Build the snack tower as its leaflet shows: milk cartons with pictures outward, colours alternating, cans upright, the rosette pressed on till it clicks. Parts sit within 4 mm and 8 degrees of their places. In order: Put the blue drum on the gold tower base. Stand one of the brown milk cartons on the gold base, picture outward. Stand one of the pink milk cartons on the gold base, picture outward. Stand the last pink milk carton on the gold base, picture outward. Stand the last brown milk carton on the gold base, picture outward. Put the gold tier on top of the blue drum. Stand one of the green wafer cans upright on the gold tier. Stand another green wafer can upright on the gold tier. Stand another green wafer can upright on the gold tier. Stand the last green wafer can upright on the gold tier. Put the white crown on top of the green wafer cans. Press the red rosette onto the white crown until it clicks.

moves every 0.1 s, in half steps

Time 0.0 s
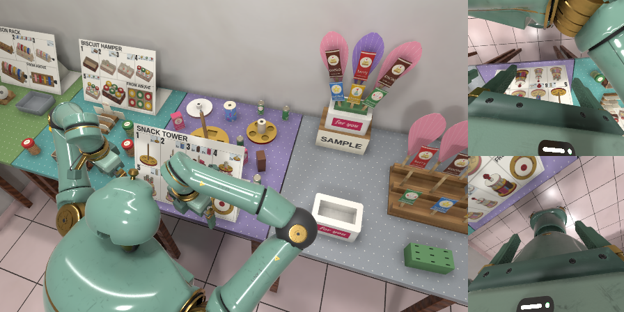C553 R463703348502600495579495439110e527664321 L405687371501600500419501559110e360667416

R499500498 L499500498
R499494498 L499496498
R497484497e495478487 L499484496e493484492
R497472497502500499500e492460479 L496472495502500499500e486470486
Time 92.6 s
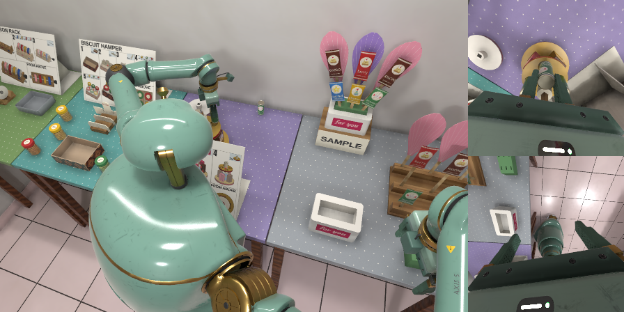C553 R584675304498600495494495400110e559639241 L468721472499600500522501402029e397661456

L488512502
L498508500
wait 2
L498500500
hold
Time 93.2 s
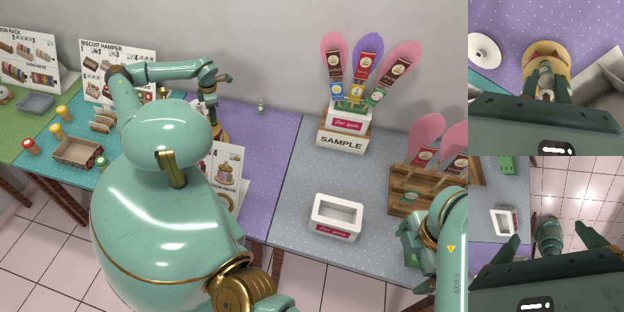C553 R584675304498600495494495400110e559639241 L467723472499600500522501402029e396661455

hold
hold
L498502500
L496506499
L496510499
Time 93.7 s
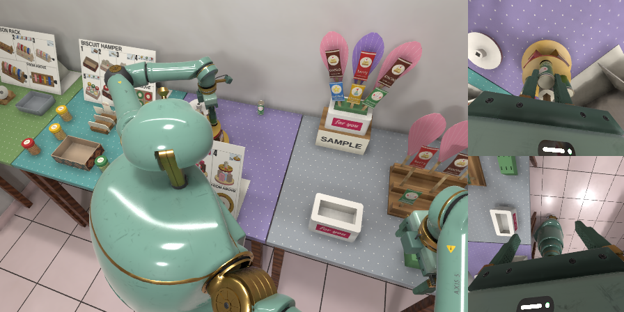C553 R584675304498600495494495400110e559639241 L467724472499600500522501402029e396661455

L498512498
L498510500
L498510500
L498510498
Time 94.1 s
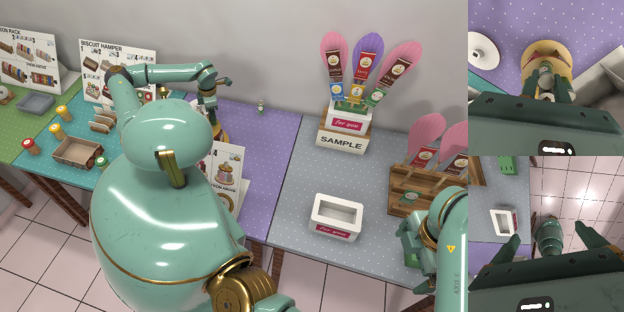C553 R584675304498600495494495400110e559639241 L466727472499600500522501402029e396662455

L500508498
L500506498
hold
hold
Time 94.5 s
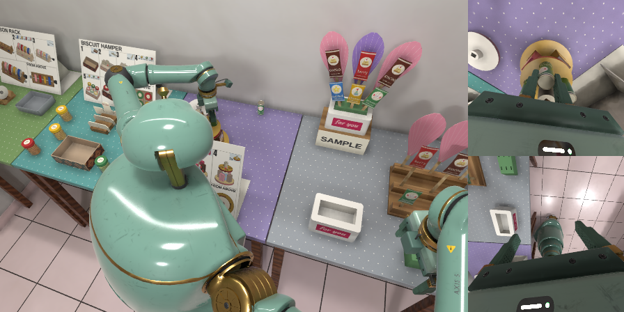C553 R584675304498600495494495400110e559639241 L466728472499600501522501402029e396662455

L498500500500500500515
L500500500500500500511
hold
hold
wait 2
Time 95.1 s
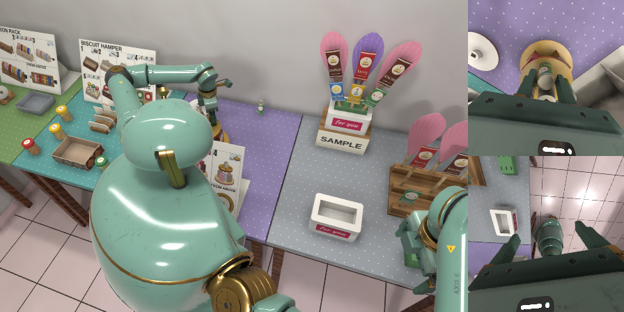C553 R584675304498600495494495400110e559639241 L467728472499600501522501402040e396662455

L498478498
L500458498
L504448502
L511448511501498496504
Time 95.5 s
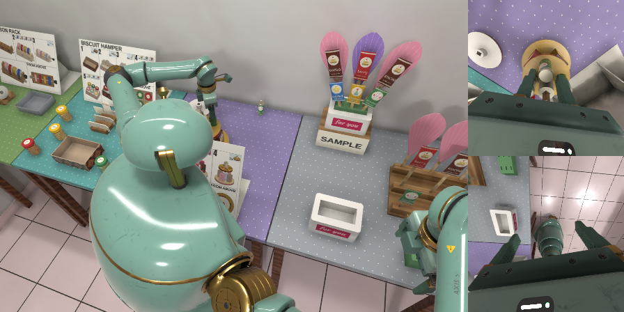C553 R584675304498600495494495400110e559639241 L467720472499600501522501402040e395661455

L531474538501496492500
L552502563504494486500
L565520573504494482500
L569530573507492479500e544494518
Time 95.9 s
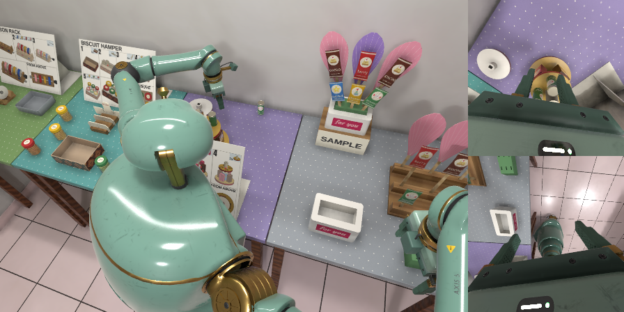C553 R584675304498600495494495400110e559639241 L477719484508600502526500403044e403660458

L573534572509490475500e548498516
L578534570510490473506e549504514
L580538565510490473500e551510513
L585538561511488473500e557516511
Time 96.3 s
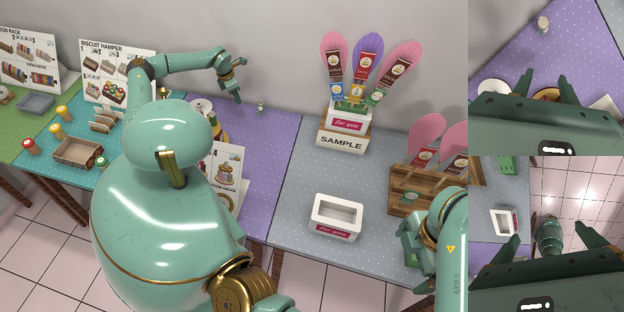C553 R584675304498600495494495400110e559640241 L494727499526596509533500406050e415660462

L588532556511488475497e565520510
L588530552511490475500e566522506
L579530544509492479500e568528505
L564530534508494485500
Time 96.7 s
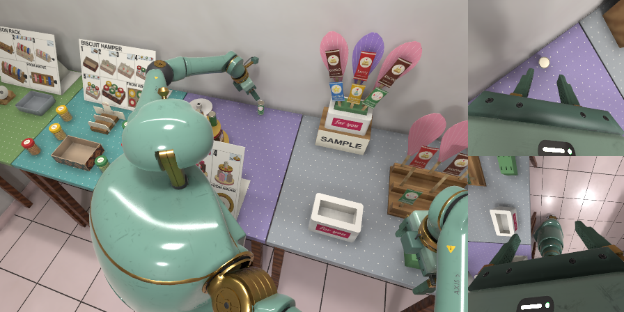C553 R584675304498600495494495400110e559639241 L511733510539591517539500408047e430665464

L545530524507496491500
L526526515505498495500
L511514507
hold
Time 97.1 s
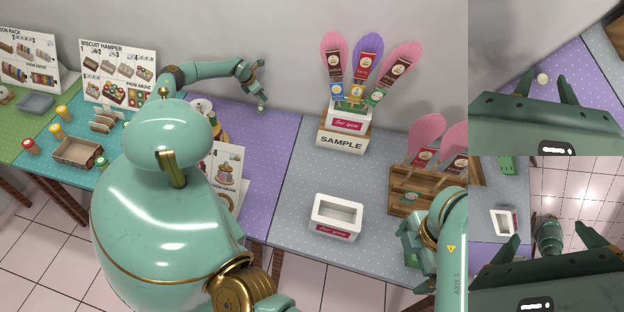C553 R585675304498600495494495400110e559639241 L520739515544588521542501409047e437670463

hold
hold
hold
hold
hold
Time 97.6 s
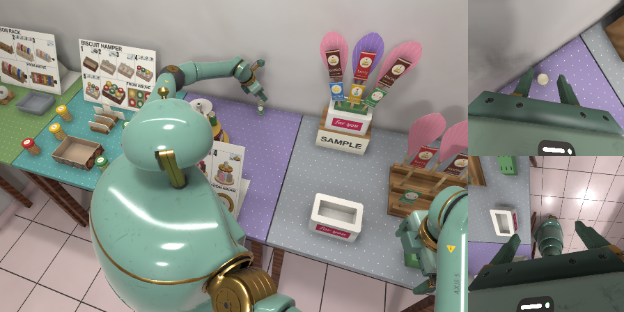C553 R584675304498600495494495400110e559639241 L520739515544587521542501409047e437670463

L498514498
L496530498
L494542499
L494548501
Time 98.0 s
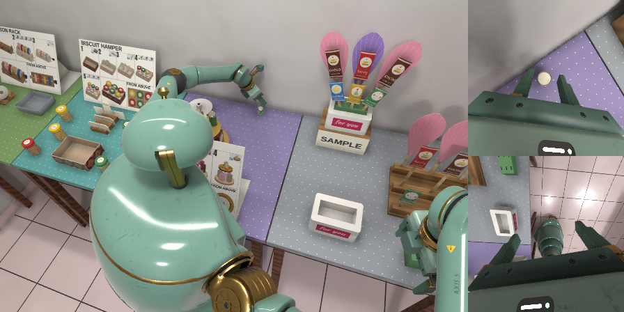C553 R584675304498600495494495400110e559639241 L519746514544587521542501409047e438673462

L496546501
L498538500
L500526498
L500514498
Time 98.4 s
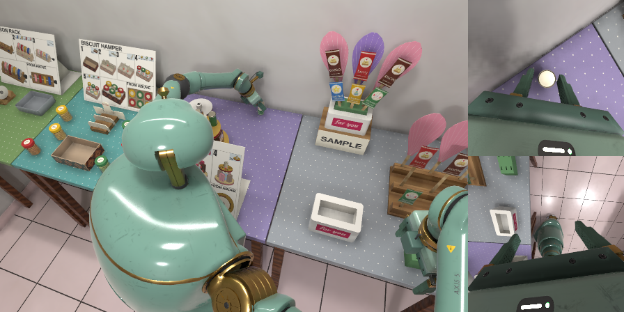C553 R584675304498600495494495400110e559639241 L519754514544587521542501409047e440677461

hold
hold
hold
L498500500500500498473
hold
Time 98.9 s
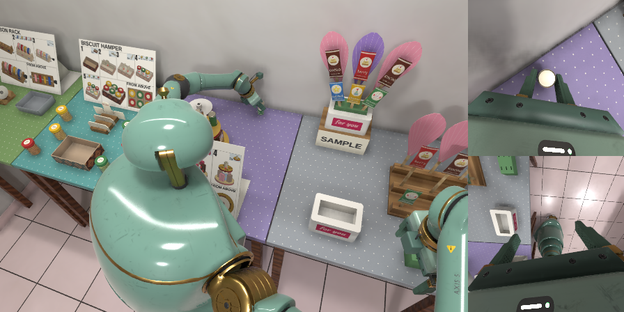C553 R584675304498600495494495400110e559639241 L519754514544587521542501409035e440678461

L500498500500500500500
L500498500
hold
hold
L493478495
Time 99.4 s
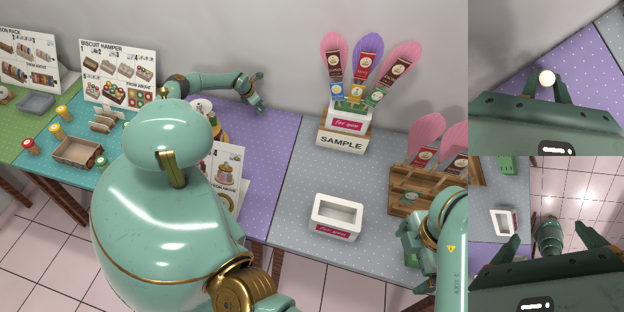C553 R584675304498600495494495400110e559639241 L519754514544587521542501409030e440678461

L481454488
L454440478500502500500
L432434467
L420434464498504500500
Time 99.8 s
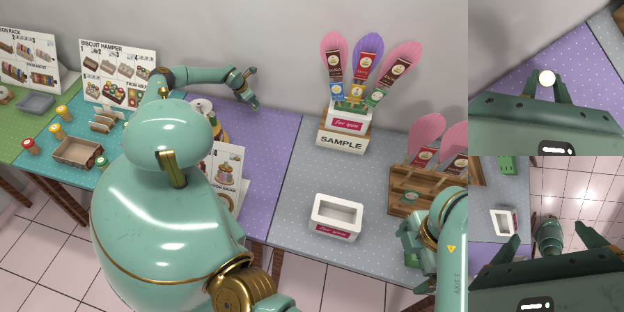C553 R584675304497600495494495400110e559639241 L510742510545587522541501409030e425670463

L416436465498506502500
L414434465498508502500
L414434465498506500500
L414436461498506500500
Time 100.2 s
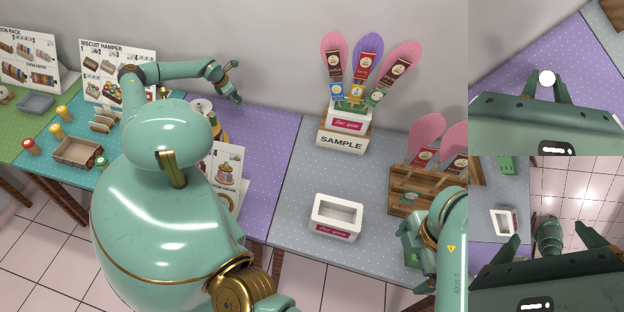C553 R584675304497600495494495400110e559639241 L491728502546587520538501407030e402664458

L417438457498508502500
L421438452498508502500
L424436446498506500500
L429434442498506500500e426504444
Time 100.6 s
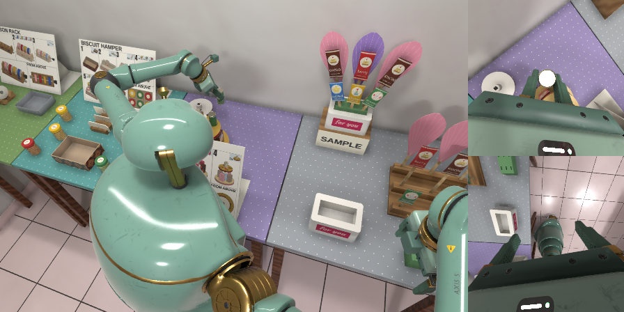C553 R584675304497600495494495400110e559639241 L474714492546587517533501406030e383662447

L431434439498508502500e437508444
L436434435498508502500e441512442
L438436432498508502500
L439448424498506500500
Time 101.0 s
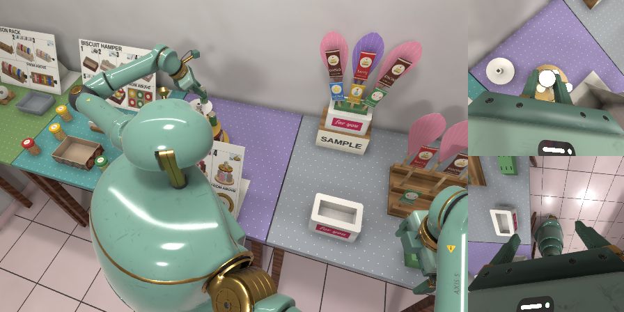C553 R584675304498600495494495400110e559639241 L459699477547587515528501404030e370664434

L440470420498506500500
L452514433498506502500
L468560454498506502500e471518444
L487586476498506500500e482522463
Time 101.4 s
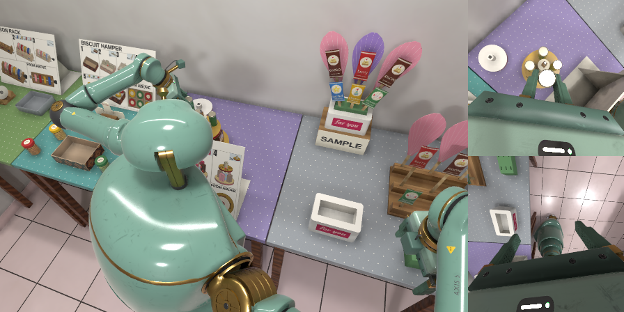C553 R584675304498600495494495400110e559640241 L449702463547587513525501403030e360666419

L499590492500504500500e494516485
L502580498e500512498
L502566500
L502542500500500500500
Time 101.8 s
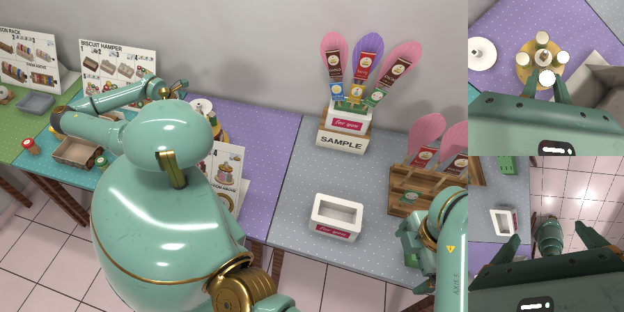C553 R584675304498600495494495400110e559640241 L450720462548587512523501403029e360669418

L500522500
L498508500
hold
hold
hold
